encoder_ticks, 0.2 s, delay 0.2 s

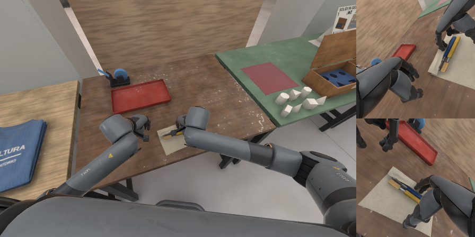R joints 37 36 -69 114 24 -74 57, 462 14 39, -15 -7 -99, 89 42 -16, 86, tips 17 -5 124, 28 98 124, 6 97 124, -13 41 67. L joints -11 41 -29 135 6 -72 41, 429 192 72, 0 0 -100, -100 9 0, 30, tips 17 -23 123, 26 -70 125, 6 -70 125, -13 -40 66. Torso joints 709. Base. Head 6 54. Camera 122 7 634, 58 6 -81, 10 -100 0
2469,2457,1263,3345,2316,1207,2697,86,17,-5,124,28,98,124,6,97,124,-13,41,67,1920,2517,1715,3586,2111,1229,2516,30,17,-23,123,26,-70,125,6,-70,125,-13,-40,66,709,0,0,2048,2112,2668

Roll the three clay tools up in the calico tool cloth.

2471,2457,1266,3343,2325,1205,2693,88,17,-5,124,29,98,125,6,101,124,-13,40,66,1957,2502,1714,3569,2132,1190,2525,46,17,-15,123,27,-79,125,6,-80,125,-13,-40,67,709,0,0,2048,2111,2667
